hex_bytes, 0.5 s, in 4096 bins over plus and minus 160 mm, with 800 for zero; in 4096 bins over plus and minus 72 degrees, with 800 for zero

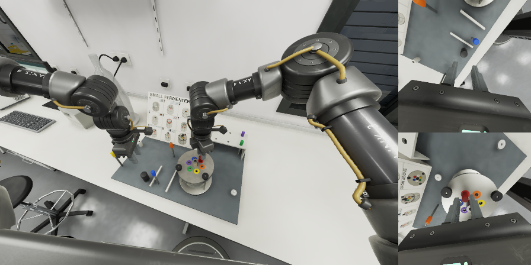R 11 485 337, 1 100 -1, 44 -1 -90, 22. L -258 463 310, 0 100 0, 0 0 -100, 32. Base. Camera 687, 0 72 70, 100 0 0

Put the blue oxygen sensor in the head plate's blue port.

CA17BD6D78087F67FEB4AA168F79CA7FF7FB8FEB5A800800800
